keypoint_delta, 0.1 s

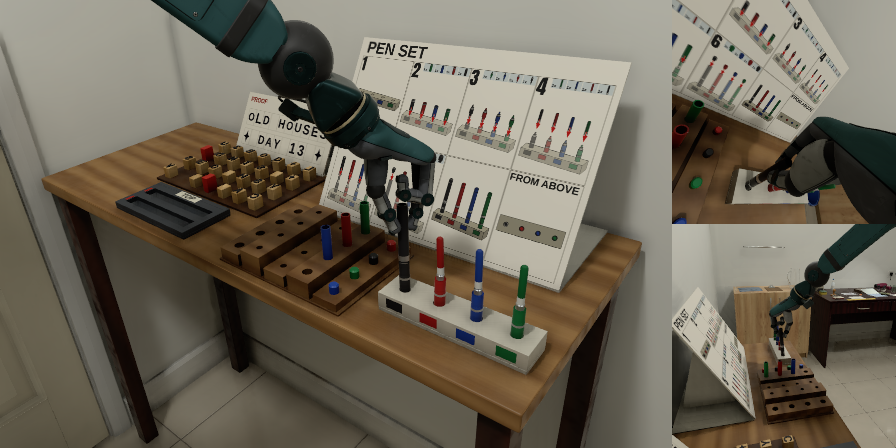R 61 337 604, 4 99 -12, 94 0 34, 1, tips 17 35 124, 16 57 126, 7 45 63. Camera 1257, -3 48 87, 100 7 0

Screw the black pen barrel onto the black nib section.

R519501504484499498476502495t501515495i501487495m500500500
